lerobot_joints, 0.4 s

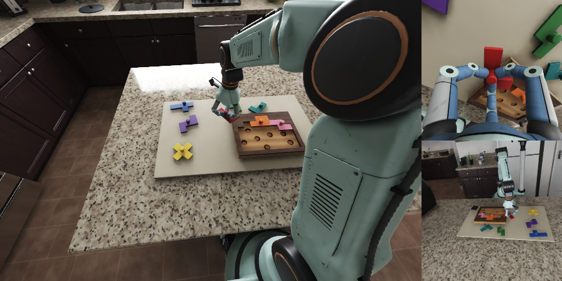R joints -10 16 96 -2 58 94, 470 87 86, 1 0 -100, 14 -99 0, 11, tips 0 -14 131, 12 7 131, -12 7 132. Torso joints 235. Base. Camera 44 202 554, 54 -6 -84, -11 -99 0
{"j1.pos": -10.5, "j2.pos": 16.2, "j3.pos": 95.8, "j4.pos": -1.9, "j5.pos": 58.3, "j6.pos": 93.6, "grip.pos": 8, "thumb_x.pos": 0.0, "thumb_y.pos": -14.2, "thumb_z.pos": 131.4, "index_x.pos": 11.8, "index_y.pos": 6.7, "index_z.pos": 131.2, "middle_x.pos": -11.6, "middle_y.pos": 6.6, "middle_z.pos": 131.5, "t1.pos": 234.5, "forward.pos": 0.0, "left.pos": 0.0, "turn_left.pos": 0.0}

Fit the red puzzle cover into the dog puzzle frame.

{"j1.pos": -6.4, "j2.pos": 4.4, "j3.pos": 113.8, "j4.pos": -1.4, "j5.pos": 52.5, "j6.pos": 111.7, "grip.pos": 0, "thumb_x.pos": 0.0, "thumb_y.pos": -3.2, "thumb_z.pos": 124.3, "index_x.pos": -3.8, "index_y.pos": -2.3, "index_z.pos": 119.5, "middle_x.pos": 4.1, "middle_y.pos": -2.4, "middle_z.pos": 119.1, "t1.pos": 234.5, "forward.pos": 0.0, "left.pos": 0.1, "turn_left.pos": 0.0}
